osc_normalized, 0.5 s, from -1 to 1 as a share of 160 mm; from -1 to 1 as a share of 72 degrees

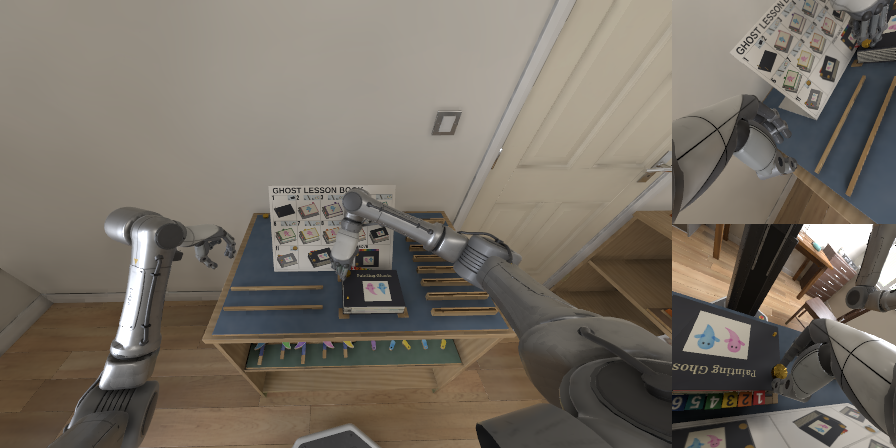R 556 -138 871, 4 -1 -100, -79 61 -3, 11, tips 15 31 134, 17 68 135, 7 48 69, -11 46 62. L 617 224 954, 0 0 -100, -74 67 0, 33, tips 15 -26 134, 26 -75 135, 7 -75 136, -11 -43 71. Base. Head -12 41. Camera 139 -17 1464, 73 -15 -67, -20 -98 0

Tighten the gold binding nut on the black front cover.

[0.001, -0.007, -0.001, 0.012, -0.005, -0.527, 1.00, 0.004, 0.011, -0.005, 0.005, -0.008, -0.007, 0.000, 0.000, 0.000, -0.006, 0.006, -0.005, -0.002, -0.003, 0.002, 0.000, 0.000, 0.000, 0.37, 0.000, 0.000, 0.000, 0.000, 0.000, 0.000, 0.000, 0.000, 0.000, 0.000, 0.000, 0.000, 0.000, 0.000, 0.000, 0.000, 0.000]
